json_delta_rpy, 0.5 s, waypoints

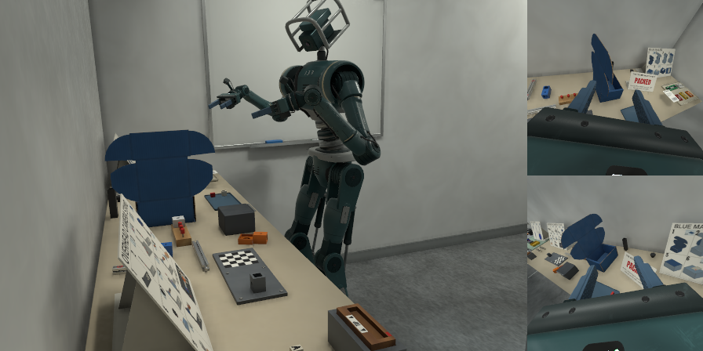R 445 -288 409, 81 51 -30, 53 -85 0, 66. L 444 286 405, 81 -50 -30, -53 -85 0, 66. Base. Camera 977 1754 526, -34 -91 -22, -93 36 -3

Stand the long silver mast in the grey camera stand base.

{"right": {"position": {"x": 0.3, "y": 0.4, "z": 0.1}}, "left": {"position": {"x": 0.3, "y": 0.4, "z": -0.2}}, "base": {"forward": 26.3, "left": 48.4, "turn_left": -0.3}}
